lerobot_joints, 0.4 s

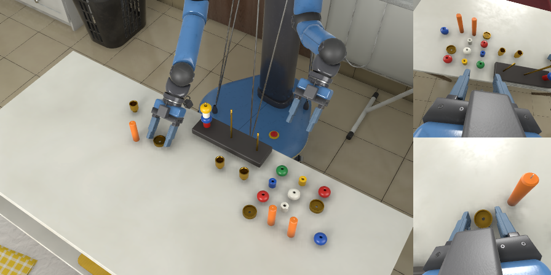R joints -32 36 42 -25 -38 36, 700 98 19, 70 12 -70, 18 -98 0, 58. L joints 46 -4 122 27 -82 -34, 453 459 149, 70 9 -71, 13 -99 0, 54. Torso joints 667. Camera 1276 889 1217, -44 -44 -78, -67 74 -4
{"right_j1.pos": -31.7, "right_j2.pos": 35.7, "right_j3.pos": 42.5, "right_j4.pos": -25.3, "right_j5.pos": -37.7, "right_j6.pos": 35.7, "right_grip.pos": 61, "left_j1.pos": 45.9, "left_j2.pos": -3.5, "left_j3.pos": 122.3, "left_j4.pos": 26.5, "left_j5.pos": -81.5, "left_j6.pos": -33.5, "left_grip.pos": 58, "t1.pos": 666.8}

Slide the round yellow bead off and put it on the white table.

{"right_j1.pos": -31.8, "right_j2.pos": 32.0, "right_j3.pos": 52.7, "right_j4.pos": -21.8, "right_j5.pos": -44.1, "right_j6.pos": 31.7, "right_grip.pos": 61, "left_j1.pos": 45.9, "left_j2.pos": -3.6, "left_j3.pos": 122.3, "left_j4.pos": 26.5, "left_j5.pos": -81.5, "left_j6.pos": -33.5, "left_grip.pos": 58, "t1.pos": 666.8}
